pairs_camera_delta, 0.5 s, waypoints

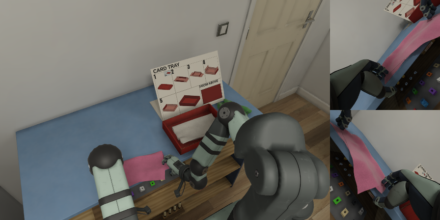R 13 265 1010, -29 38 88, -56 -81 16, 38, tips 12 14 104, 18 65 105, 3 65 105, -10 66 102. L -182 344 930, -17 33 93, 34 90 -26, 38, tips 12 -14 105, 17 -65 106, 3 -65 105, -11 -65 102. Base. Camera 911, 0 -71 -71

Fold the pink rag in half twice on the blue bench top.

R: position x=+7 y=+7 z=+1 rotation rx=+0.0 ry=+0.0 rz=+0.0 thumb thumb_x=+0 thumb_y=+0 thumb_z=+0 index index_x=+0 index_y=+0 index_z=+0 middle middle_x=+0 middle_y=+0 middle_z=+0 ring ring_x=+0 ring_y=+0 ring_z=+0 | L: position x=+0 y=+5 z=+3 grip=+1 thumb thumb_x=+0 thumb_y=+0 thumb_z=+0 index index_x=+0 index_y=+0 index_z=+0 middle middle_x=+0 middle_y=+0 middle_z=+0 ring ring_x=+0 ring_y=+0 ring_z=+0 | base forward=+0 left=+0 turn_left=+0.0
